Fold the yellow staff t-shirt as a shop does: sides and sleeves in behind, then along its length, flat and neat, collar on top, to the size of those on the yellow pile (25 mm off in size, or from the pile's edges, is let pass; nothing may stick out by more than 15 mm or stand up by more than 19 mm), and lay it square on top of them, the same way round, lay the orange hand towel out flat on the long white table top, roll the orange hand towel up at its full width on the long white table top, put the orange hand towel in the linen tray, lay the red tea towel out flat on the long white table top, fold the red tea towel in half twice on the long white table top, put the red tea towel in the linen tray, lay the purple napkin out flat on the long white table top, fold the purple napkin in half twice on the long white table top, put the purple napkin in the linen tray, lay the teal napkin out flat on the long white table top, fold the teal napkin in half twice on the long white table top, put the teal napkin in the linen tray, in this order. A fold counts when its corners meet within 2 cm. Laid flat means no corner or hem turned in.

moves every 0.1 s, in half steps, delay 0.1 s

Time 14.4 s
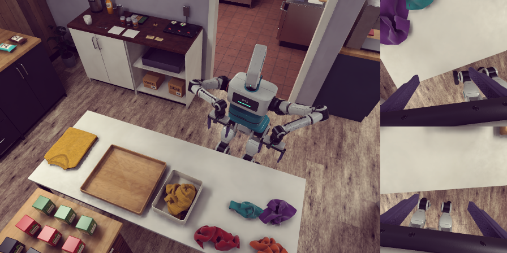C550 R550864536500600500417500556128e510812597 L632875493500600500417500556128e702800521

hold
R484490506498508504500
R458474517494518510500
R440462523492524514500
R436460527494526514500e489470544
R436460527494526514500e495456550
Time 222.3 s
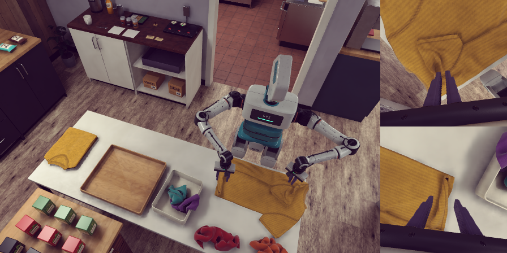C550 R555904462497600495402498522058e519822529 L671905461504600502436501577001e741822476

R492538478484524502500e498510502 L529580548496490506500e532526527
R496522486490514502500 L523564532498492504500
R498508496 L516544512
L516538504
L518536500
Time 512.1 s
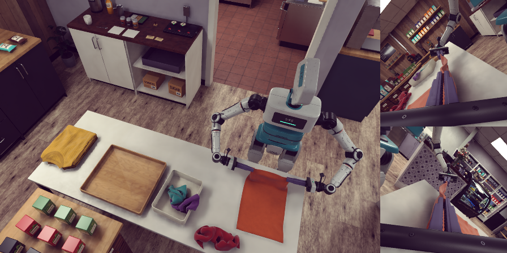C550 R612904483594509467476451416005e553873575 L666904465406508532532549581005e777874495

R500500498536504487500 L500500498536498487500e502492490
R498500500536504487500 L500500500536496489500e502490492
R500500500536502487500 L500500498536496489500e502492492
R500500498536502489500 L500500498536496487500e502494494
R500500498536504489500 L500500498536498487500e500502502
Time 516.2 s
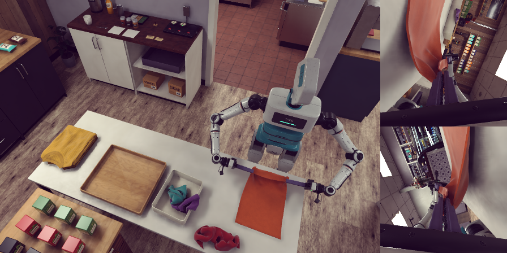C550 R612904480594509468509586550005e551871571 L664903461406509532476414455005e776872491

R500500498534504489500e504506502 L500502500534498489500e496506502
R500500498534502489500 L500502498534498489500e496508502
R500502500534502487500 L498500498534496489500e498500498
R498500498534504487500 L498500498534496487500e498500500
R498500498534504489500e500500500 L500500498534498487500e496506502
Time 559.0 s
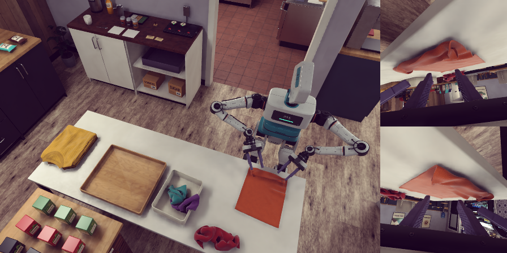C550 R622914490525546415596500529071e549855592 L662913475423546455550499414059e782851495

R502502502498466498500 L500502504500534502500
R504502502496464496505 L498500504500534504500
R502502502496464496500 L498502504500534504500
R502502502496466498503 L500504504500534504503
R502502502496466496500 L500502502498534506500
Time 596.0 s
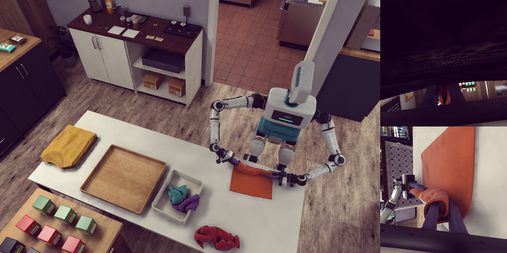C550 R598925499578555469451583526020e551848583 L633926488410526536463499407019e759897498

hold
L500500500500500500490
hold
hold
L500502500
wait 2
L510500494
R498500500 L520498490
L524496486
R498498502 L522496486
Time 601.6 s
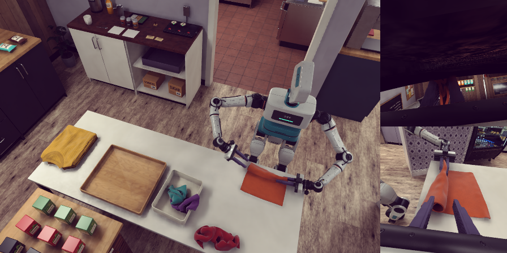C550 R605911499579550464461495408051e549853595 L656926476410525536463499407018e772893501

R508498498470482512500
R508500498470484512500
R510500498470484510505
R510500500470482510500
R510500500470482512503
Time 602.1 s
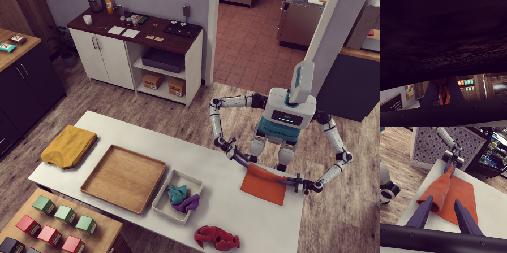C550 R607911499579548463479465409056e549855596 L656926476410525536463499407018e772893501

R508498498468484513500
R508500498468484513500
R508500498470484512500
R508500500470484512505
R508500500468484513500
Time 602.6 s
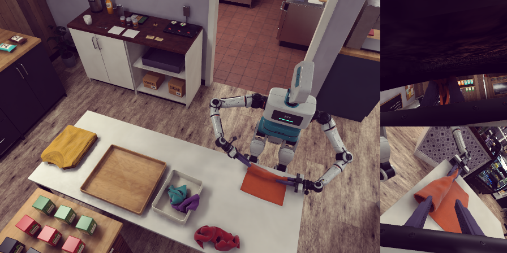C550 R609910498579547461499438422064e549857596 L656926476410525536463499407018e772893501

R510502500470484512503
R510500498470484512500
R508500498468484513500
R508500498468484513500e500502500
R508500500470484512505
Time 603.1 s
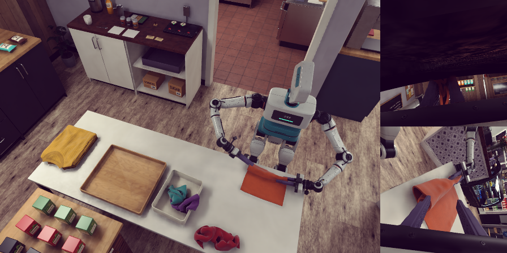C550 R612911498580545460518418445067e549859597 L656926476410525536463499407018e772893501

R510500498468484513500
R508502498468484513500
R508500500468484513500
R508500500468486513505
R508502498468486513500
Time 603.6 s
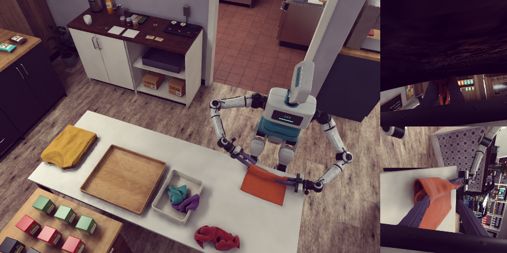C550 R614911497580543458535410476077e549861597 L656926476410525536463499407018e772893501

R508502498468486513503
R510502498468486513500
R508502500468486513500
R508500500468486513500
R510502498468486513505
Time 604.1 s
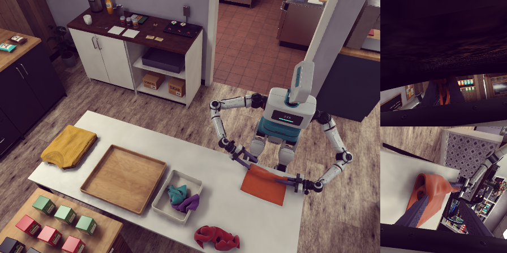C550 R616911497581540457548413509080e549864598 L656926476410525536463499407018e772893501

R510502498468486515500
R508502498468486515503
R508502500468488513500
R508502498468488513500
R508504498468488513500e500504500
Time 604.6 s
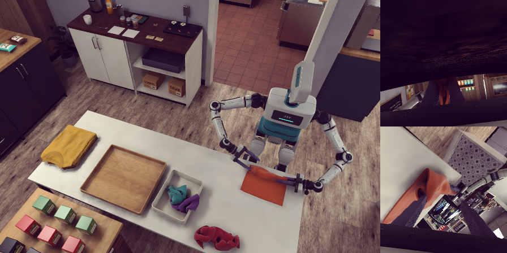C550 R619911496581537455555427541088e550867598 L656926476410525536463499407018e772893501

R510502498468488515505
R510502500466488515500
R508502500466486513503
R508502498468488513500
R508502498468490515500
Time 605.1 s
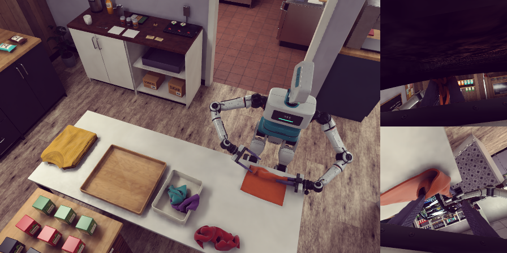C550 R621912496582534454557452567096e550869598 L656926476410526536463499407018e772894501

R510504500466490515500
R508504498466490515505
R508504498468490515500
R510502500468488515503
R510502500466488513500
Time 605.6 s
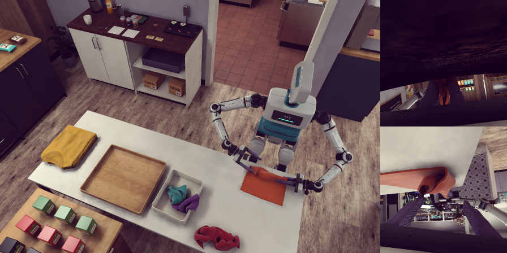C550 R624913496582531452554484583104e551873599 L656926476410525536463499407018e772894501

R508504498468490513500
R504502500482496508500
R500500500494498502500
hold
hold
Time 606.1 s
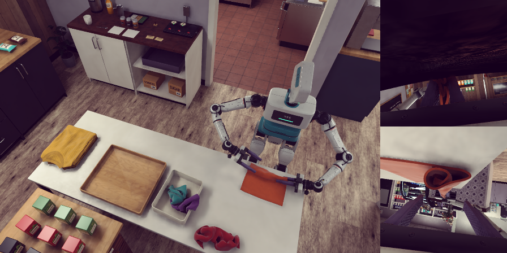C550 R625913495583528452550501587104e551875599 L656926476410525536463499407018e772894501

R502514500
R504528498500498500504
R504536496
R504534496
R504532498
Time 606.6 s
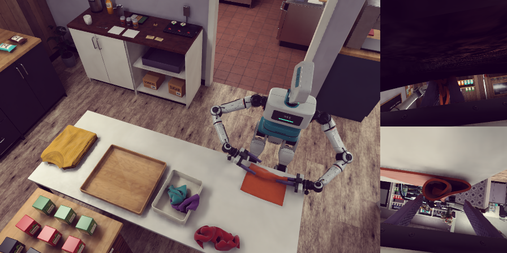C550 R626920495584528453549500587108e553879597 L656926476410525536463499407018e772894501

R502530498500500500497
R502530500500500498500
R504528500500500498483
R502516498498498498500
R498504496500496500475
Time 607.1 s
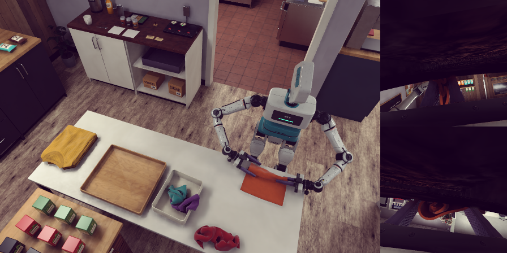C550 R626927494584526453549500587091e555884596 L656926476410525536463499407018e772894501

R498500496500496500500
R500500496500496500490
R500500496500496500490
R498502496500496500490e500494488
R498502496500496500490e500494488
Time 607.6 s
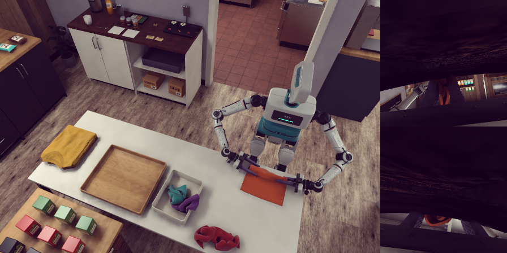C550 R626927493586526457545500589068e555884593 L656926476410525536463499407018e772893501

R500500496500496502490e502498490
R500500496500496500490
R498500496500496500490
R498500496500498500490
R498500496500496500490
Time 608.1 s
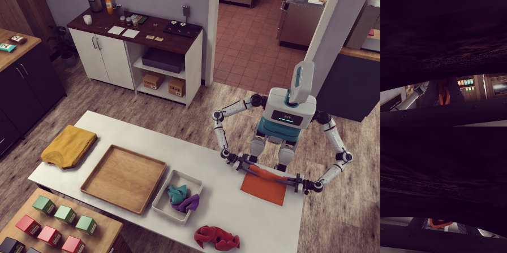C550 R625927492588526459542500591048e556884590 L656926476410525536463499407018e772893501

R498500496500496500490
R498500496500496500490
R500500498500498500490
R500502498500500500490
R500502500500500500490
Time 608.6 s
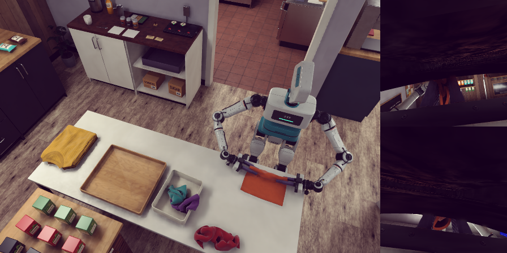C550 R625927492589526462539500592026e556884588 L656926476410525536463499407018e772893501

R498502500500500500490
R498502500500500500490
R500502500502500502490
R500502500502500502490
R498502500500500500490
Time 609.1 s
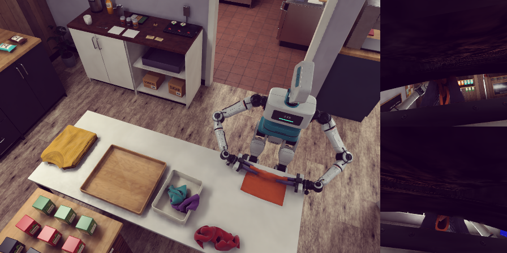C550 R625927492589527462539500592023e556884588 L656926476410525536463499407018e772893502

hold
R500502500
hold
R500500500502500500500
R500490500506500498500 L502490500506498498500
R498478498510498494500 L502480500510496496500
R500470498512498494500 L500476498512496496500
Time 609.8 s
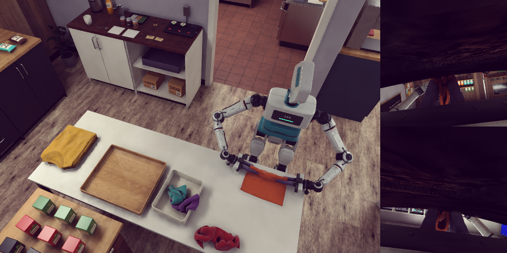C550 R625926492589526462540497592022e556883588 L656924476410525536464502407018e773892501

R500470498512498492500 L500476498516498498500
R498476496518502490500 L500478498522496496500
R498480494526506486500 L498480498528494492500
R500482496530506486500 L498480498530492492500
R498480496528506486500 L500480498532492491500
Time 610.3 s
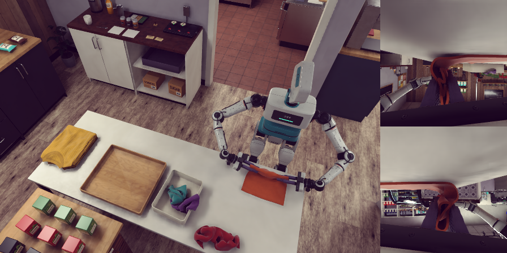C550 R625919490591524465540477588021e555881586 L656918475410523536469522408017e774890500

R498480494528508488490 L500482496532494491500e502482492
R498482494530508488500 L500482496532494489500
R498482494530508486500 L498482496532492489500
R498484496530508486500 L498482496530492490500
R496488494530508488500 L498488496532492489500
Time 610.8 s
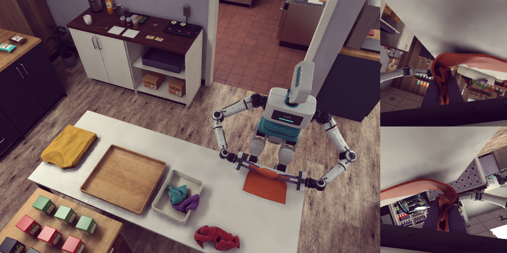C550 R624914489591522465541448575016e554878585 L656914474409521536479551417016e774886498

R496492492532508487500 L500492494534492487500
R496498492534508485500 L500496494534492487500
R496496492534508485500e500486488 L498498494534492487500
R496496492534508487500 L498498494536492487500
R496498490534508487500 L498496494534492487500
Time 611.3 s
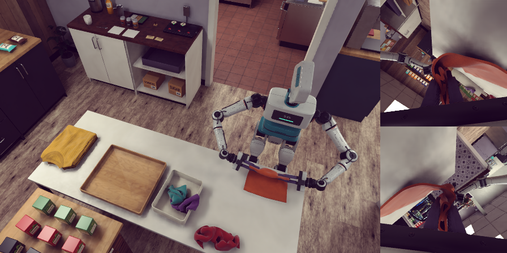C550 R623912487591521464538423552016e554875583 L656912473409520536492577436016e773883497

R498500492534508485500 L498498494534492487500
R496498494534508487500 L498498492534492485492
R496498494534508487500 L498500494534494485500
R496500494534508487500 L498500494534492487500
R496500494534508487500 L500500492534492487500
